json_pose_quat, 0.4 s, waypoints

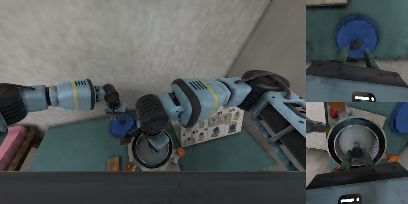R 298 2 223, 1 -1 -100, 78 63 0, 32. L 506 208 92, 0 0 -100, 2 100 0, 47. Base. Camera 145 0 636, 67 0 -74, 0 -100 0
{"right": {"position": [0.298, 0.002, 0.223], "rotation": [0.007, 0.432, 0.902, -0.003], "gripper": 0.032}, "left": {"position": [0.506, 0.208, 0.092], "rotation": [0.002, -0.010, -1.000, -0.002], "gripper": 0.047}, "base": [0.000, 0.000, 0.000]}

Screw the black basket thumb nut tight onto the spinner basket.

{"right": {"rotation": [0.007, 0.477, 0.879, -0.003], "gripper": 0.000}, "left": {"position": [0.506, 0.208, 0.093], "rotation": [0.001, -0.010, -1.000, -0.002]}}
